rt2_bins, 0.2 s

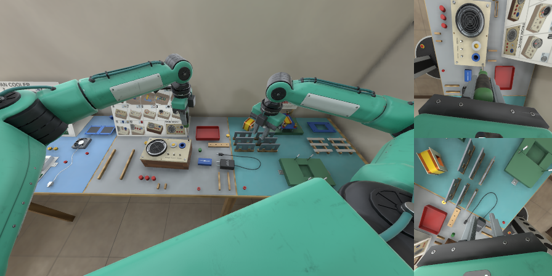R 424 -373 188, -1 0 -100, -94 -34 0, 30. L 581 -97 223, 1 1 -100, 86 -50 0, 29. Base. Head -20 49. Camera 128 -29 615, 62 -23 -75, -34 -94 0

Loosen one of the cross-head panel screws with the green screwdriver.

0 128 128 128 128 128 128 186 128 127 133 128 128 84 255 128 128 128 128 128
